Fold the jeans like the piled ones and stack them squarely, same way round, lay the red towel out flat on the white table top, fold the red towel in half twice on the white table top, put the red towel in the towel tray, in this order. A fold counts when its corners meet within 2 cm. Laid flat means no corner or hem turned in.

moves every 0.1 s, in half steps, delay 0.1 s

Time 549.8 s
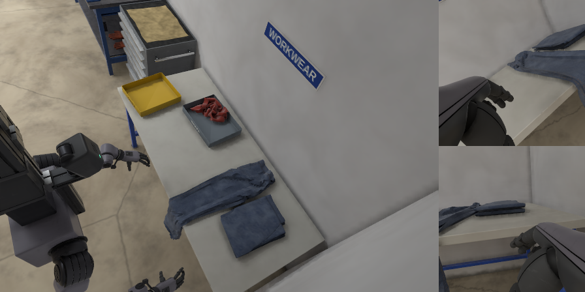C555 R500911319512569572597476506096t515488623i526605624m505606625r484606621l460602603e405845253 L437876458530595495408527474096t515512623i526394624m505394625r484393622l461400604e327846422

R498506508501500503500 L493552484478482490500
R498506508500500504500 L493552484478482490500
R499506506 L491552483480482491500
R499504509499500502500 L492550486480482491500
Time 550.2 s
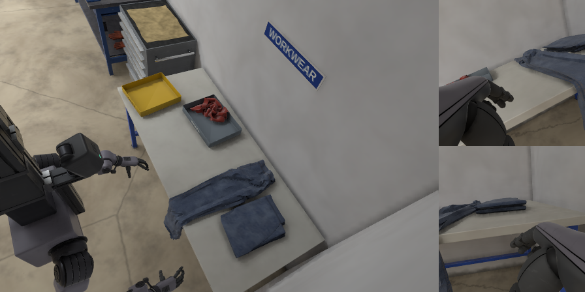C555 R500912321511569572597478506096t515488623i526605624m505606625r484606621l460602603e404847255 L436887454538591484414528457096t515512623i526394624m505394625r484393622l461400604e325847414

R499504509499500502500 L493550484478482490500
R499504509501500503500 L494550483481484489500
R498504508501500503500 L492550482481484489500
R498504508 L492552482478482490500
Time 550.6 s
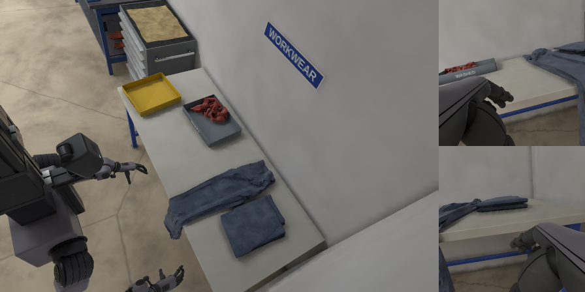C555 R499913323510569572598480506096t515488623i526605624m505606625r484606621l460602603e404848258 L435898450548584476423527442096t515512623i526394624m505394625r484393622l461400604e325849405

R498506508498500503500 L491552483478482490500
R499506509 L493550484480482491500
R499506509501500503500 L493550484480482491500
R498506508501500503500 L492552482478482490500
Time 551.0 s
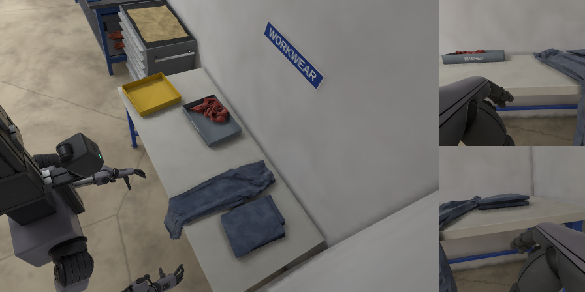C555 R499914324509570571598481506096t515488623i526605624m505606625r484606621l460602603e404849260 L434907447556577471432522430096t515512623i526394624m505394625r484393622l461400604e326850401

R499504506 L491548483480484491500
R500502504499500502500 L493530492487490495500
L498510499
hold
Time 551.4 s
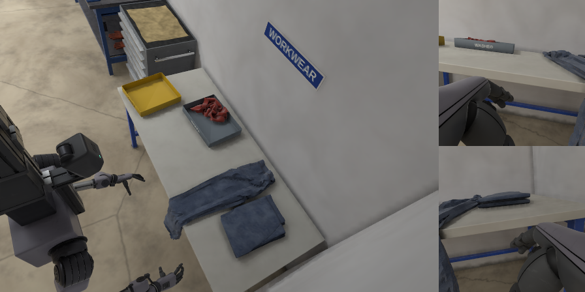C555 R499915325507570571598483507096t515488623i526605624m505606625r484606621l460602603e403850261 L432915444563570468441517421096t515512623i526394624m505394625r484394622l461400604e328851398

L500500500
hold
R500506500e500506500 L500506500e500506496
R500518500e500518500 L500518500e500518496
R500530500e500530500 L500530500e499532497
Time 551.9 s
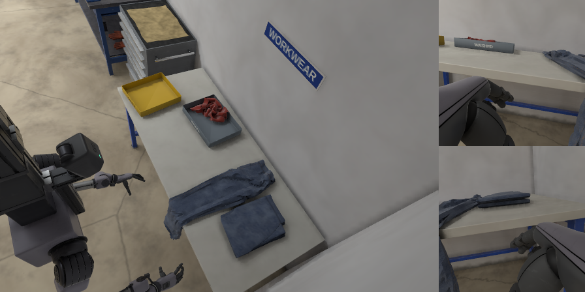C555 R499915325507570571598483507096t515488623i526605624m505606625r484606621l460602603e403850261 L432915444563571468440517422096t515512623i526394624m505394625r484394622l461400604e328851398

R498540499e500540500 L500540500e501540498
R500550500e502544501 L500550500e503544499
R500556500e503546502 L500554500e504546500
R500550500e503544502 L500548500e503544499
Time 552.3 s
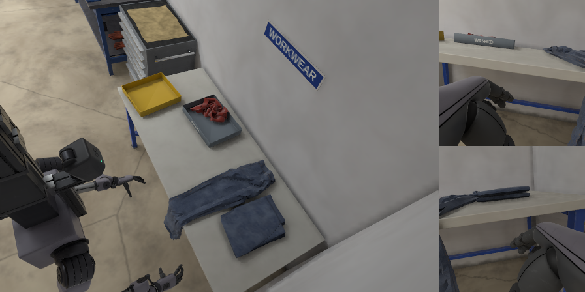C555 R499924325507570571598483506096t515488623i526605624m505606625r484606621l460602603e404858262 L432924444563571468440517422096t515512623i526394624m505394625r484394622l461400604e328859398

R500546500e500542500 L500546500e501544498
R500542500e500542500 L500544500e501544498
R500542500e500542500 L500542500e501542498
R500542500e498542499 L500540500e499542497
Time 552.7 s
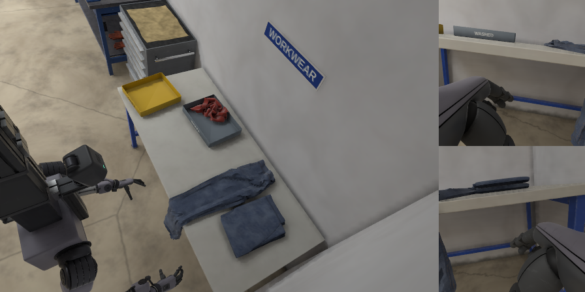C555 R499934325507570571598483507096t515488623i526605624m505606625r484606621l460602603e404867262 L432934444563571468440517422096t515512623i526394624m505394625r484394622l461400604e329868398

R500542500e498542499 L500542500e499542497
R498540499e498542499 L500542500e501542498
R498542499e498542499 L500542500e501542498
R500542500e500542500 L499542502e498542499
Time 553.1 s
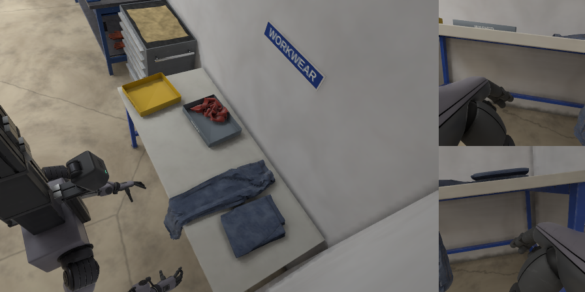C555 R499943325507570571598483507096t515488623i526605624m505606625r484606621l460602603e404876262 L433943444563571468440517422096t515512623i526394624m505394625r484394622l461400604e329877398

R500542500e500542500 L499540502e498542499
R500544500e500544500 L500544500e501544498
R500542500e500542500 L500542500e501542498
R500538500e498542499 L500540500e499542497
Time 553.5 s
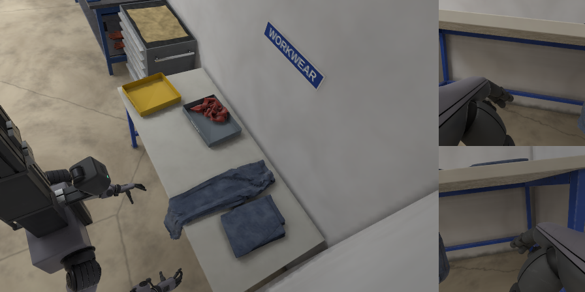C555 R499953325507570571598483507096t515488623i526605624m505606625r484606621l460602603e404887262 L432953444563571468440517422096t515512623i526394624m505394625r484394622l461400604e329889398

R500526500e495538497 L500526500e496540495
R500514500 L500514500
hold
hold
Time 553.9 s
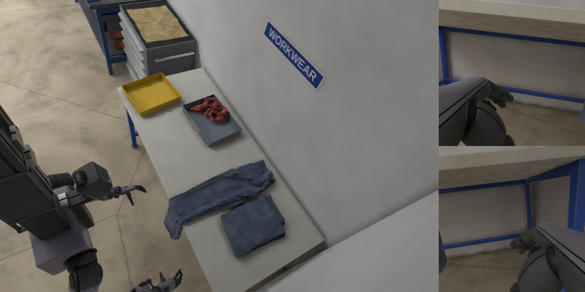C555 R498957325507570571598483507096t515488623i526605624m505606625r484606621l460602603e403892261 L432957444563571467440517422096t515512623i526394624m505394625r484394622l461400604e328894398

hold
hold
R506508517508492502500 L517506494496506495500
R514512536515484502500 L537510487491512488500
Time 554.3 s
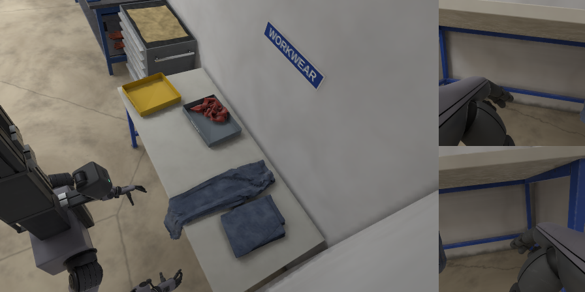C555 R499958326507570572598483507096t515488623i526605624m505606625r484606621l460602603e405892261 L433958444563571467440517422096t515512623i526394624m505394625r484393622l461400604e329894399

R524510546520480502500 L551510488488516484500
R524508546520480502500 L551508488488516484500
R518508545519480504500 L546510487488516484500
R516510544519480504500 L543510485488516484500
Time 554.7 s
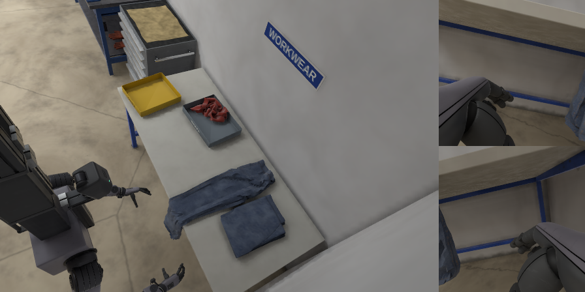C555 R502960334497561580597483516096t515488623i526605624m505606625r484606621l460602603e416894262 L442959441565562456435517426096t515512623i526394624m505394625r484394622l461400604e334895405

R520510546520478502500 L547510486488516484500
R523510545520478502500 L549508487487516486500
R523510545520480502500 L550510485487518486500
R520508541517482503500 L545510486489516487500
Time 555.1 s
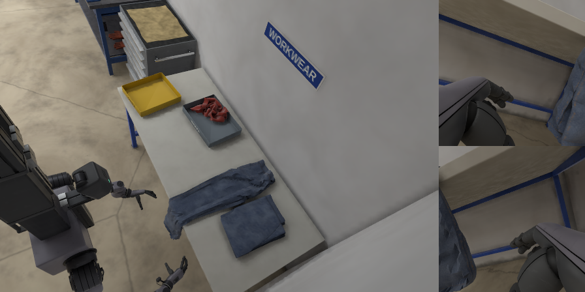C555 R505961344484549586594481528096t515488623i526605624m505606625r484606621l460602603e430896271 L451961437566550444429519432096t515512623i526394624m505394625r484393622l461400604e346897411

R512504528511488501500 L527506493493510489500
R504502509504494500500 L511502497
hold
hold
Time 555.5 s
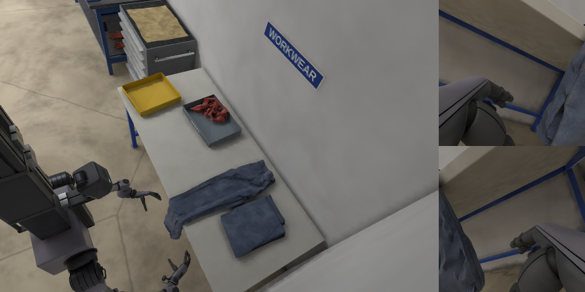C555 R508962350476541588592479534096t515488623i526605624m505606625r484606621l460602603e440895279 L458962435565542437425521437096t515512623i526394624m505394625r484393622l461400604e356898415

hold
R503498502
hold
L502500501
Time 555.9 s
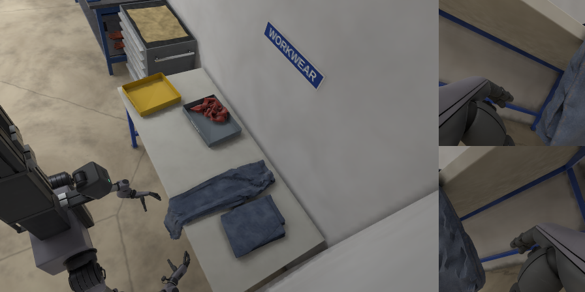C555 R508962350476541588592479535096t515488623i526605624m505606625r484606621l460602603e440895279 L457962435565542437425521437096t515512623i526394624m505394625r484394622l461400604e356898415

hold
hold
hold
hold
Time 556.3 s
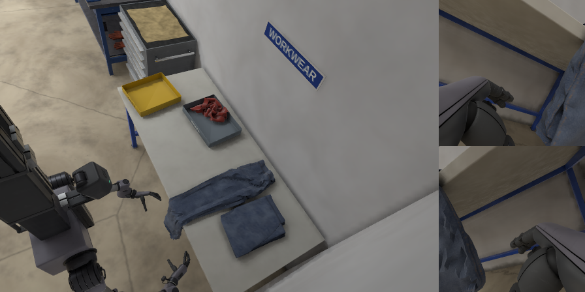C555 R507962350476541588592479535096t515488623i526605624m505606625r484606621l460602603e440895279 L458962435565542437425521437096t515512623i526394624m505394625r484394622l461400604e356898416

B505500500
B517499499
B531498497
B538497497
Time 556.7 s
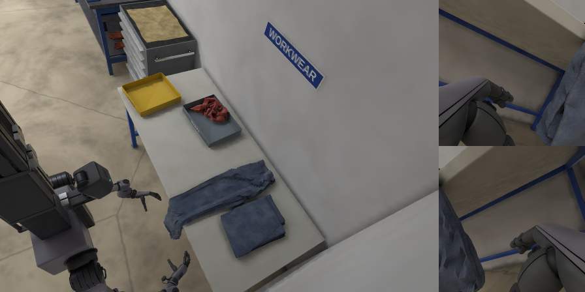C555 R508963350476541588592480534096t515488623i526605624m505606625r484606621l460602603e442895280 L458962435565543437425520437096t515512623i526394624m505394625r484394622l461400604e358898417

B533498498
B518499499
hold
hold
